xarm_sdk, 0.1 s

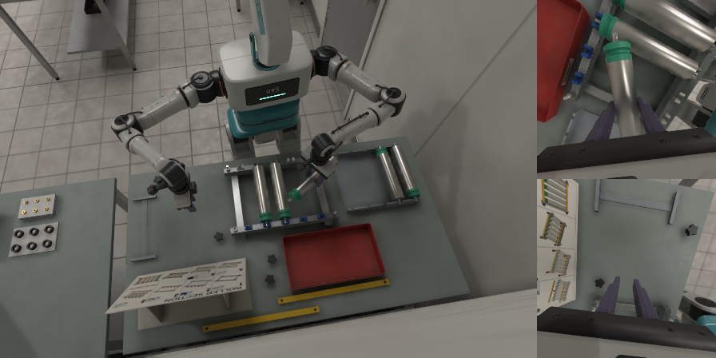R 420 -390 1018, -1 0 -100, -99 11 1, 30. L 424 94 975, 0 0 -100, -88 -47 0, 49. Base. Camera 914 -221 2127, -42 11 -90, 27 96 -1
right.set_servo_cartesian([419.9, -389.6, 1017.9, 179.6, -0.1, -96.2])
right.set_gripper_position(199)
left.set_servo_cartesian([424.2, 93.5, 974.5, 180.0, 0.2, -62.0])
left.set_gripper_position(328)
base.move(0.0, 0.0, 0.0)

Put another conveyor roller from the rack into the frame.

right.set_servo_cartesian([419.6, -389.6, 1018.0, 179.6, -0.1, -96.2])
left.set_servo_cartesian([423.1, 65.3, 976.0, 179.9, 0.2, -39.6])
left.set_gripper_position(261)
